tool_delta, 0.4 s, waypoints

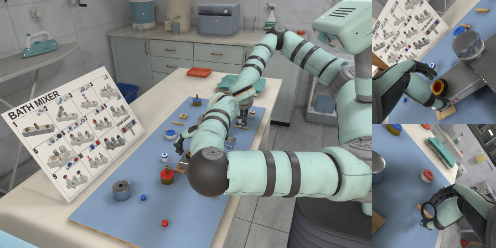R 206 546 955, 0 100 0, 40 0 92, 37, tips 12 13 105, 20 63 105, 5 63 105. L 4 523 728, 0 100 0, 96 0 -27, 58, tips 13 -4 105, 20 -74 106, 6 -75 105. Base. Camera 587, -1 50 87, 100 3 0

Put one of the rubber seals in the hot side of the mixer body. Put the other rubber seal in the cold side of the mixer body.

R500500500500500500485t501504499i500498500m500497500 L500500491500500500501t500500500i500500500m500500500 B500500500
